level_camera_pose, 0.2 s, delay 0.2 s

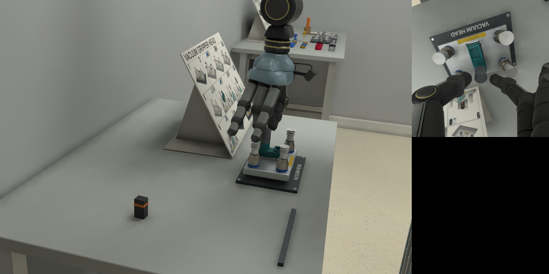R 168 367 1077, -3 100 -3, -58 -4 -81, 32, tips 0 -28 175, 30 110 169, 0 27 178, -30 111 169. Base. Camera 488, 2 35 93, 100 -5 0
R542592519497600497442496419032t500500500i500500500m500500500r500500500 B500500500

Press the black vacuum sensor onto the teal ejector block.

R532584510497600496445495417034t500498500i500512491r500508494
